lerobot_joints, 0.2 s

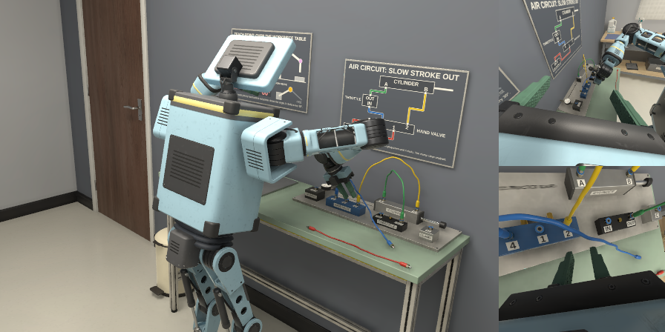R joints 116 42 -125 119 60 -83 81, 454 -284 110, 35 -39 -85, -4 -91 41, 30. L joints 80 55 -23 122 -70 66 -17, 389 159 498, 34 -88 -32, -93 -26 -26, 110. Torso joints 499. Base. Camera -1138 -1263 812, 68 66 -31, 70 -71 2
{"right_j1.pos": 115.9, "right_j2.pos": 42.3, "right_j3.pos": -124.7, "right_j4.pos": 119.4, "right_j5.pos": 60.0, "right_j6.pos": -82.7, "right_j7.pos": 80.7, "right_grip.pos": 27, "left_j1.pos": 80.2, "left_j2.pos": 55.1, "left_j3.pos": -22.9, "left_j4.pos": 122.3, "left_j5.pos": -70.4, "left_j6.pos": 66.0, "left_j7.pos": -16.8, "left_grip.pos": 100, "t1.pos": 499.0, "forward.pos": 0.0, "left.pos": 0.0, "turn_left.pos": 0.0}

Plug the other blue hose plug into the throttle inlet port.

{"right_j1.pos": 116.0, "right_j2.pos": 51.8, "right_j3.pos": -124.3, "right_j4.pos": 119.2, "right_j5.pos": 62.5, "right_j6.pos": -82.4, "right_j7.pos": 57.8, "right_grip.pos": 27, "left_j1.pos": 80.2, "left_j2.pos": 55.1, "left_j3.pos": -22.9, "left_j4.pos": 122.3, "left_j5.pos": -70.4, "left_j6.pos": 66.1, "left_j7.pos": -16.8, "left_grip.pos": 100, "t1.pos": 499.0, "forward.pos": 0.0, "left.pos": 0.0, "turn_left.pos": 0.0}
